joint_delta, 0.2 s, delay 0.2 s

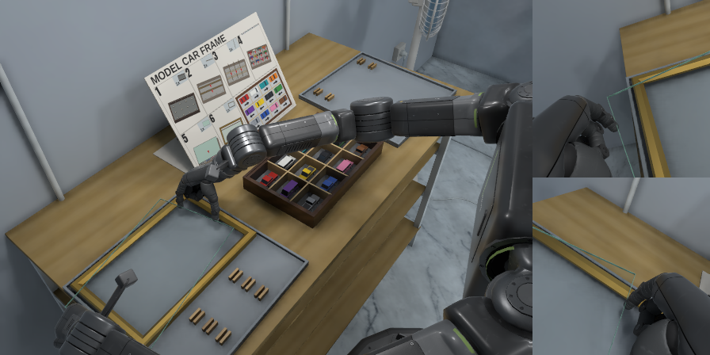R joints 68 10 -65 65 38 -61 61, 652 19 47, 1 30 -95, 100 -6 -1, 55, tips 10 -1 124, 12 94 125, 6 44 72, -10 40 65, -22 39 59. L joints 79 45 -85 53 101 -42 3, 668 347 48, -1 -30 -95, -100 4 0, 54, tips 10 1 124, 12 -94 125, 6 -44 73, -10 -40 65, -21 -39 59. Torso joints 265. Base. Camera 206 600 868, 29 -64 -71, -92 -40 -1

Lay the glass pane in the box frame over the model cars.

R500563522608513445517499t506500500i503499500m500500500r500500500l501500500 L535523482605445492603499t506500500i503502500m500500500r500500500l500500500 B500500500
